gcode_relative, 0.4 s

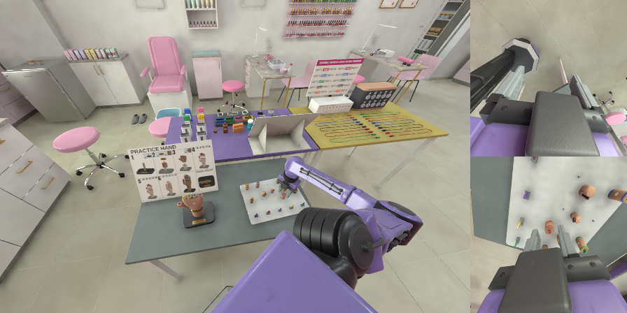R 277 -555 77, 0 0 -100, 100 5 0, 38. L 299 439 370, 0 0 -100, 99 12 0, 94. Head -42 45. Camera 111 -55 801, 53 -47 -71, -67 -74 0

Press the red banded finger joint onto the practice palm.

T1 G91 G1 X-0.5 Y-6.5 Z-11.8 A0.0 B0.0 C2.0 S38.3
